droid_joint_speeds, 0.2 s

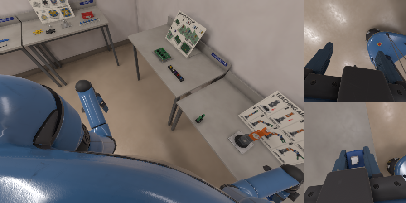R joints 54 8 83 -31 -85 79, 238 -633 861, -36 -39 -85, -74 67 0, 35. L joints 46 6 109 0 -115 -46, 345 489 954, 0 0 -100, 0 -100 0, 94. Torso joints 770. Base. Camera 94 23 1681, 49 18 -85, 34 -94 0

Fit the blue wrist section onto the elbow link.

[-0.20, -0.03, 0.36, 0.13, -0.15, -0.55, 1.00, 0.00, 0.00, 0.00, 0.00, 0.00, 0.00, 0.00, 0.000, 0.000, 0.000, 0.00]
